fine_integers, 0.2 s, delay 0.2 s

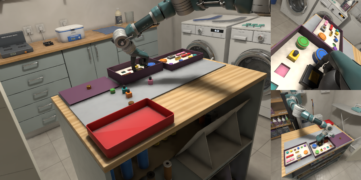R 470 -550 40, 1 -1 -100, -85 -53 0, 33, tips 15 13 124, 15 78 125, 6 45 63, -10 42 56, -22 42 51. Base. Camera 514 498 449, 0 -89 -45, -99 6 -10
47018,-55021,3963,27392,-15226,224,3334,1508,1331,12432,1467,7802,12544,628,4527,6290,-995,4223,5608,-2201,4215,5094,0,0,0

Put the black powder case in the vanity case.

47212,-54726,6135,27528,-14975,184,3808,1498,1028,12429,1466,8104,12543,630,4454,6253,-1042,4168,5675,-2166,4217,5079,-2,3,1
